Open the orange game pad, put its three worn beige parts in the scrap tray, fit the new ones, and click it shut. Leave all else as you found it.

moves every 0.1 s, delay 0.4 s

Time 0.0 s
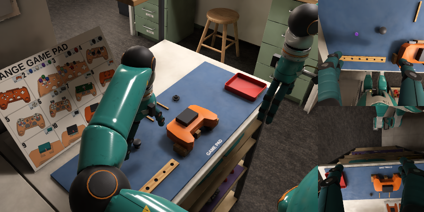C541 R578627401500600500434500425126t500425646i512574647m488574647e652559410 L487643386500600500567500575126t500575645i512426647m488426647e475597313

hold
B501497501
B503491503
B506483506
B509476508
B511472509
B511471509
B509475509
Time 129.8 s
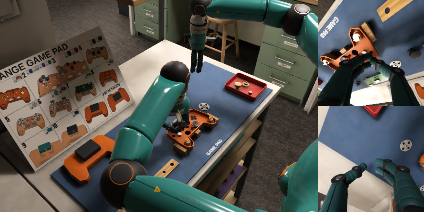C541 R532653484500600500498500400019t500481646i512518647m488517647e604597462 L509660411502598520402506482000t500506645i512495646m488494646e481617331

L456502488490506501500
L460503489492505502500t500501500
L472508493495503502500
L483514498497501501500
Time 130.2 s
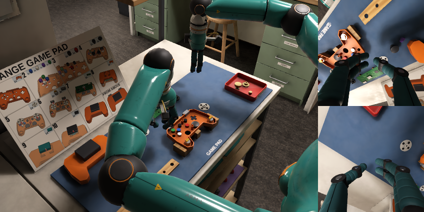C541 R532653484500600500498500400019t500481646i512518647m488517647e604597462 L496653408502599511401503488011t500515646i512487647m488487647e481612330

L492515501
L498511502
L500506501
hold
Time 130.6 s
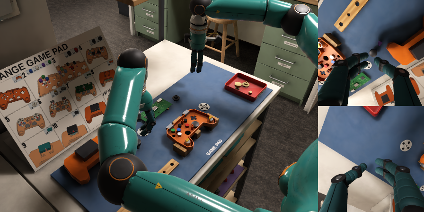C541 R532653484500600500498500400019t500481646i512518647m488517647e604597462 L482656404501600501400501494012t500516646i512486647m488486647e481612330

hold
hold
hold
hold
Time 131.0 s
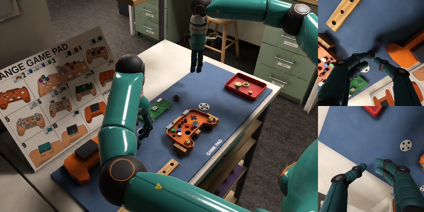C541 R532653484500600500498500400019t500481646i512518647m488517647e604597462 L480660405500600500400500494013t500516646i512486647m488486647e481614331

hold
L501505500
L501510500500501500500
L501511501
L501510501
L500508500
L500506500
hold
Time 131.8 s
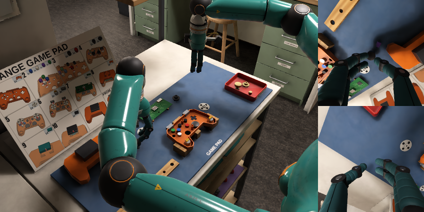C541 R532653484500600500498500400019t500481646i512518647m488517647e604597462 L480662405500600500400500494013t500516646i512486647m488486647e481615331

hold
hold
Lt500495500i500505500m500506500
hold
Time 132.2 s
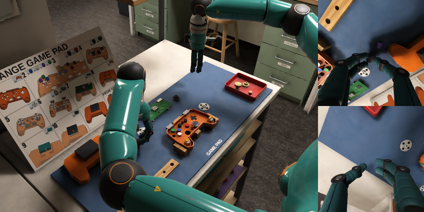C541 R532653484500600500498500400019t500481646i512518647m488517647e604597462 L480666405500600500400500494013t500516646i512486647m488486647e481617331

Lt500494500i500505500m500506500
Lt500494500i500499500m500500499
Lt500497498i500502499m500504498
hold
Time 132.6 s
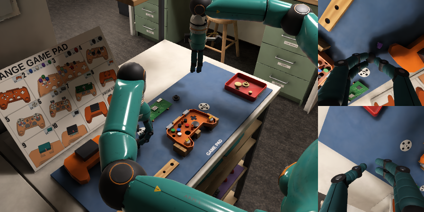C541 R532653484500600500498500400019t500481646i512518647m488517647e604597462 L481666405500600500400500494009t500514646i512487647m488488647e481617331

hold
hold
hold
hold
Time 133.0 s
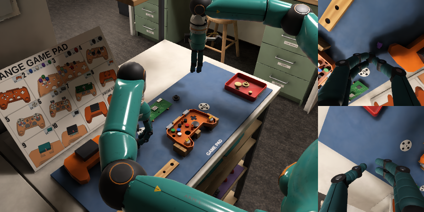C541 R532653484500600500498500400019t500481646i512518647m488517647e604597462 L481666405500600500400500494006t500512646i512488647m488488647e481617331

L500494500
L500486500
L501475501
L502469501
L506468502500503500500
